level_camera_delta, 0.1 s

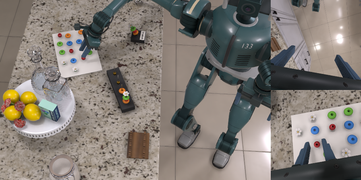R -243 1468 1223, -47 87 -16, -32 0 95, 32. L 410 1173 726, 0 100 0, 84 0 -54, 110. Base. Camera 1526, 0 83 56, 100 0 0

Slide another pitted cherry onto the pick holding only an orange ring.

R500499499500501500500 L500500500 B500500500
